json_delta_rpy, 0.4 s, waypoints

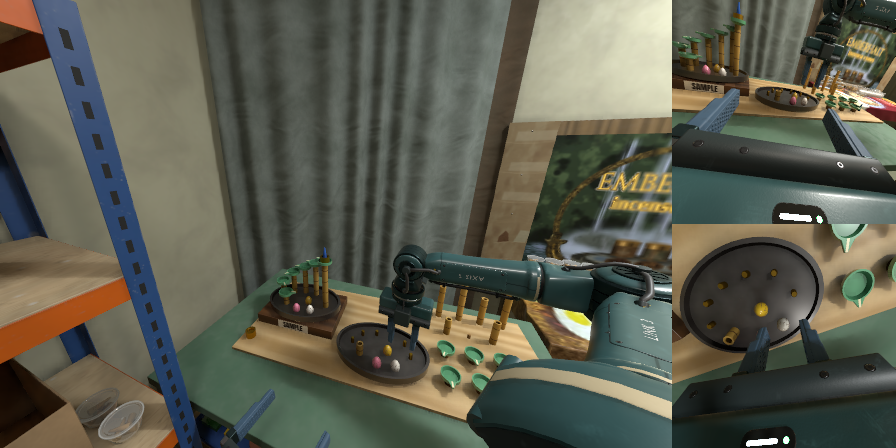R 342 -444 100, 0 0 -100, -91 -41 0, 40. L 344 -157 111, 33 -94 7, -94 -33 0, 110. Base. Head -38 18. Camera 103 -57 530, 75 -58 -31, -61 -79 0

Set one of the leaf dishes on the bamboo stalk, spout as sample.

{"right": {"position": {"x": -93.5, "y": -61.1, "z": 7.5}, "rotation": {"roll": 0.1, "pitch": 0.1, "yaw": -3.5}, "grip": 0.43}, "left": {"position": {"x": -0.1, "y": 0.0, "z": 0.1}}}
